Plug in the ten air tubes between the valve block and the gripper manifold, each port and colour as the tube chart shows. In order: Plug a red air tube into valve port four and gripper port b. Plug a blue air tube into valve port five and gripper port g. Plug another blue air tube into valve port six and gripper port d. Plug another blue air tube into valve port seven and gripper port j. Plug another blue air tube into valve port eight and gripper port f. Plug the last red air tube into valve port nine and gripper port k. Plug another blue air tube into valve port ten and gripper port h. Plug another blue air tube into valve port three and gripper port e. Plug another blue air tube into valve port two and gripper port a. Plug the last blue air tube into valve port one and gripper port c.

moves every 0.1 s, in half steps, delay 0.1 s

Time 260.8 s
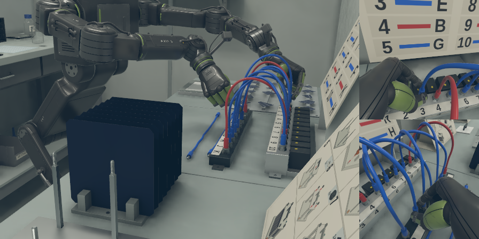C518 R542576519560580497497498400000t515538624i516559626m506545562r490543555l478542550e448533510 L581571529486576437402499521000t515464624i516444625m506455563r490457556l478458551e535525637

L496500500
hold
hold
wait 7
Lt503483495
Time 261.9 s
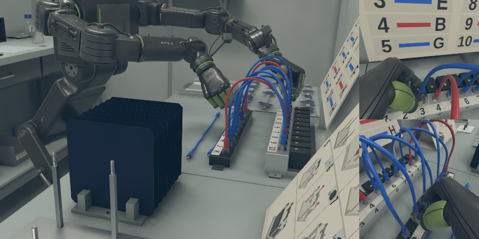C518 R542576519560580497498498400000t515538624i516559626m506545562r490543555l478542550e448533510 L581571529486576437402499521000t515464624i516444625m506455563r490457556l478458551e534525636

hold
hold
hold
hold
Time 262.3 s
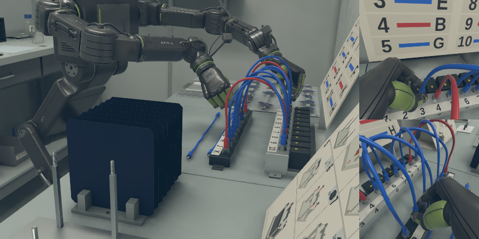C518 R542576519560580497498498400000t516538624i516559626m506545562r490543555l478542550e448533510 L581571529486576437402499521000t516464624i516444625m506455563r490457556l478458551e534525636

hold
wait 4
Rt500511497
hold
hold
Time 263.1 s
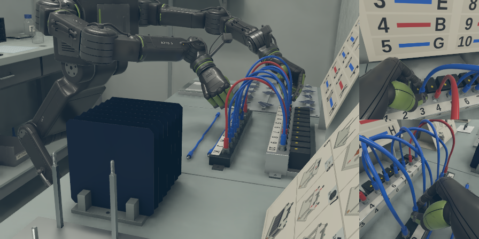C518 R542576519560580497498498400000t515537624i516559626m506545562r490543555l478542550e448533510 L581571529486576437402499521000t516464624i516444625m506455563r490457556l478458551e534525636

hold
hold
hold
hold
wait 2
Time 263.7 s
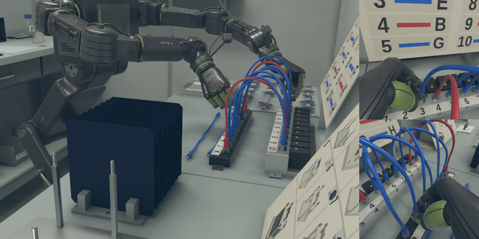C518 R542576519560580497498498400000t515538625i516559626m506545562r490543555l478542550e448533510 L581571529486576437402499521000t516464624i516444625m506455563r490457556l478458551e534525636

hold
hold
R500502500 L498502500
R502506498498500502500 L496508500500500498500
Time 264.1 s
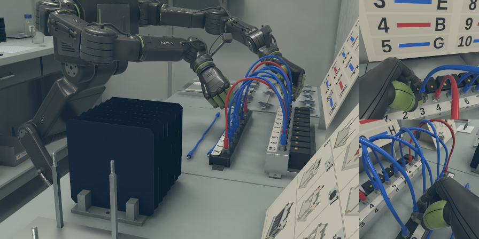C518 R543576519560580497497498400000t515538625i516559626m506545562r490543555l478542550e448533510 L581571529486576437402499521000t516464624i516444625m506455563r490457556l478458551e534526636

R500510498 L496512500
R498510500 L498510502
R498510502 L498508502
R498508502 L496506502
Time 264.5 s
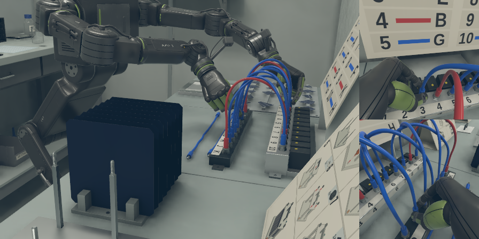C518 R543579519559581496498497400000t515538625i516559626m506545562r490543555l478542550e448535511 L581574529486576437402500521000t516464624i516444625m506455563r490457556l478458551e534527636

R498504502 L496504502
hold
hold
Rt502513496i502488496 L498502500
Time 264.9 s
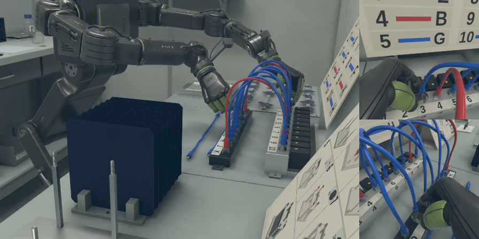C518 R543580519559580496498497400000t515538625i516559626m506545562r490543555l478542550e448535511 L581575529487576437402500521000t516464624i516444625m506455563r490457556l478458551e534527636

Rt502515494i502485495
Rt502517494i503483494
Rt502519493i504481493
Rt502520492i504478491
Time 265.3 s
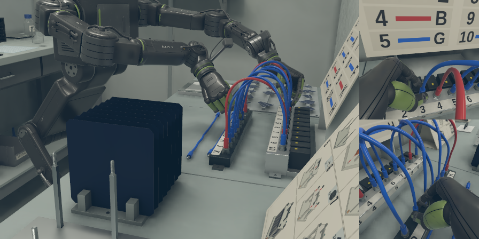C518 R543580519559581496498497400000t515539624i518559626m506545562r490543555l478542550e448535511 L581575529487576437402500521000t517464624i516444625m506455563r490457556l478458551e534528636

Rt501518493i502480492
Rt501512496i499486495
Rt502511496i500487495 Lt501483493i502516494
Rt502510496i502488496
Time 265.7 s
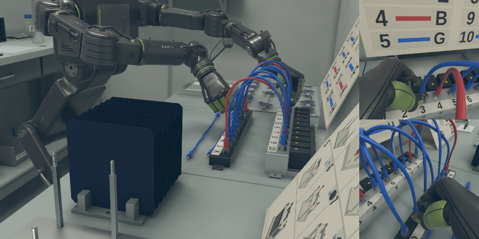C518 R543580519559581496498497400000t515538624i516559626m506545562r490543555l478542550e448535511 L581575529487576437402500521000t517464624i516444625m506455563r490457556l478458551e534528636

Rt502513495i502486495
Rt502511496i502489496
Rt502513496i502487496m500500501 Lt501481493i504520492
Rt502517494i503483494 L496500502t502471486i506530485m500500501r500500501
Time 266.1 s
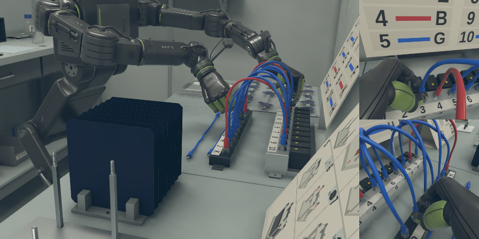C518 R543580519559581496498497400000t515538624i516559626m506545562r490543555l478542550e448535511 L581575529486576437402500521000t517463624i521443626m506455563r490457556l478458551e534528636

R498500502 L496500502t503467483i505534481
R498504502i503482493 L498502502t503466482i502534480
R500506502 L498506502t505467483m500500499
R500510502t503520492i504478491 L496510502t506467483r500500499
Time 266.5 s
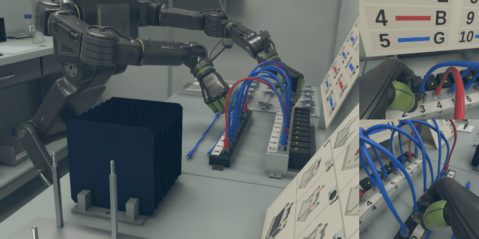C518 R543580519559580496497497400000t515538624i516558626m506545563r490543555l478542550e448535511 L580575529487576437402500521000t514462623i517443626m506455563r490457556l478458551e534528636

R498512502t503524490i505475489 L498514502
R498514502t503527488i505472487 L498514502502500500500
Rt504530485i506469484 L498512502
R500510502t504533483i507466482
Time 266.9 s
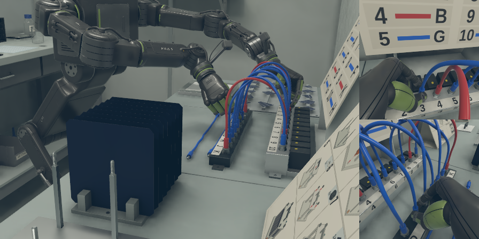C518 R543581519560580496497497400000t516539624i517558626m506545563r490543555l478542550e448536511 L580576529487576437402501521000t515462624i517443626m506455563r490457556l478458551e534529636

Rt504534482i506465480
hold
hold
R498510502 L498512502
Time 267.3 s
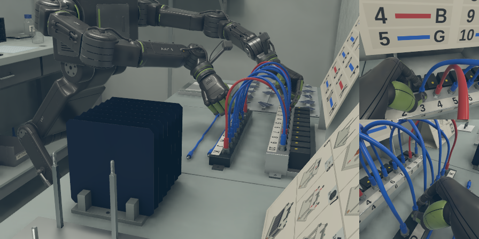C518 R543581519560580496497497400000t516539624i517558626m506545563r490543555l478542550e448536511 L580576529487576437402501521000t515462624i517443626m506455563r490457556l478458551e534529636

R498512502 L498514502
R498516502 L498518504
R498520502 L498522504
R498524504 L498526504
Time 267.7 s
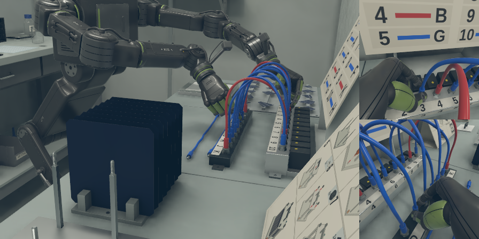C518 R543582519560580496497497400000t516539624i517558626m506545563r490543555l478542550e448537511 L580576529487576436402501521000t515462623i517443626m506455563r490457556l478458551e534529636

R500528504 L498530502
R500530504e502506504 L498532502
R498524502 L498526504
R498520502 L498522504
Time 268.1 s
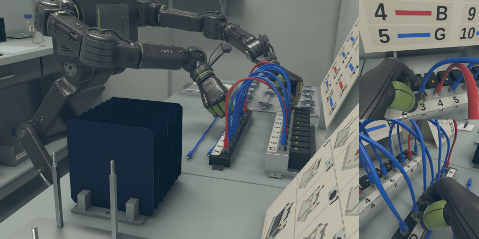C518 R543583519561579495497496400000t517539624i517558626m506545563r490543555l478542550e448537511 L580578529487576436402501521000t516462623i517443626m506455563r490457556l478458551e534530635

R500516502 L498518502
R500510502 L498512502
R500506502 L498508502
hold
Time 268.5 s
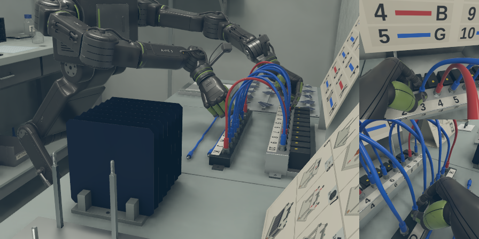C518 R543583519560580496497497400000t516539624i517558626m506545563r490543555l478542550e448537511 L580577529487576437402500521000t515462623i517443626m506455563r490457556l478458551e534530635

hold
R498504502 L498504502
R498498502 L498500502
R500494502 L498496502
R498492502 L498492504
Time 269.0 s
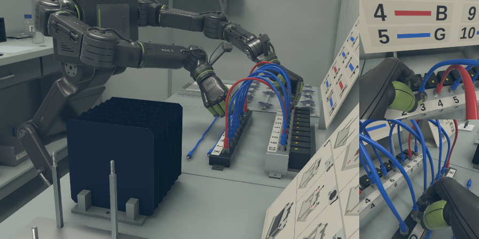C518 R543582519559581496497497400000t515539624i517558626m506545563r490543555l478542550e448536511 L580577529487577437402500521000t515462623i517443626m506455563r490457556l478458551e534529636

R498492502t505531485i506467483 L498492504
Rt504524490i504474489m500501499
R498492502t503518493i503480492 L498492504
Rt503520492i504478491
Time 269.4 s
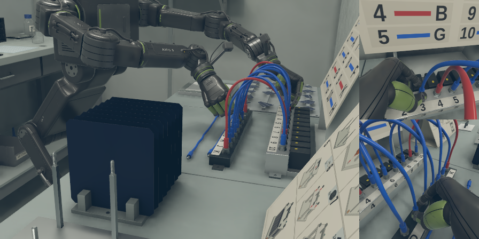C518 R543582519559581496498497400000t515538624i516558626m506546562r490543555l478542550e448536511 L580577529487577437402500521000t514463624i517443626m506455563r490457556l478458551e534529636

Rt503517494i503482493 Lt505474489i505527487
Rt501506498i501494498 L498494504t501491497i501510497
R496496502t500499500i500501500 L498496504t500501500i500499500
R494498502t501497500i500503500 Lt500503500i500497500
R488496503t501495500i500504500 L498498504t501504500i500495500
R474492501498498504500t500493500i499505499m500501503r500498504l501498504 L499498512t501505500i499495500m500501505r500502504l500501501
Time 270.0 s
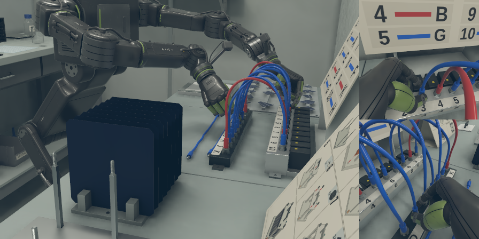C518 R542582519559580496498497400004t515535624i516562626m506546562r490543555l478542550e447536511 L581577529487577437402500521003t514466624i516440626m506455562r490457556l478458551e534529636

R462484502494492508500t500495500i500502499m500499504r500499504l500499503 L501496520m500501504r500501504l501502505
R458468504487486519500m500499506r500498507l501498505e483468481 L504486532504500498500t500502500m500501507r500502507l500501504
R458454504479480529500i500499500m500498508r500499504e491450484 L504472542510500498500i500500499m500500504l500501503
R460448498476474535500l500500502e491444486 L504456548518502495500r500500503l500500502e511456525
